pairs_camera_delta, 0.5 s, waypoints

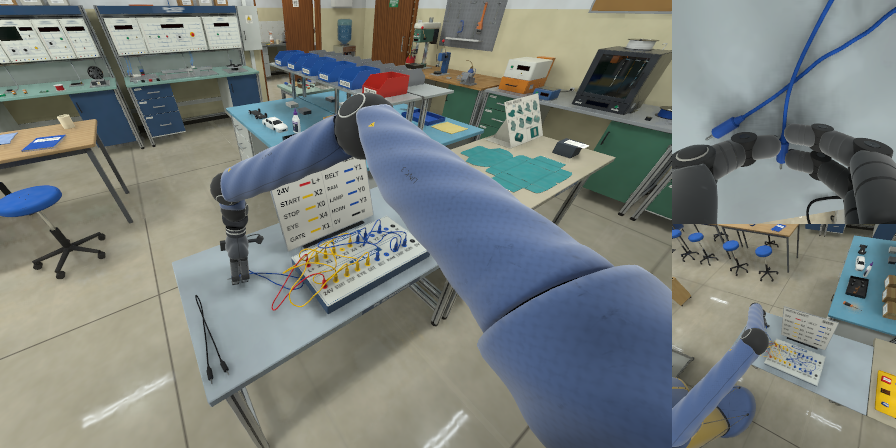R -337 183 949, -12 87 48, 41 49 -77, 3, tips 0 -15 159, 15 10 159, -15 12 161. Base. Head -13 38. Camera 750, 0 -78 -62

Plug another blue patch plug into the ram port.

position x=-47 y=-65 z=-71 rotation rx=+0.1 ry=+0.3 rz=-0.3 grip=-3 thumb thumb_x=+0 thumb_y=+9 thumb_z=-6 index index_x=+0 index_y=-6 index_z=-3 middle middle_x=+0 middle_y=-10 middle_z=-5
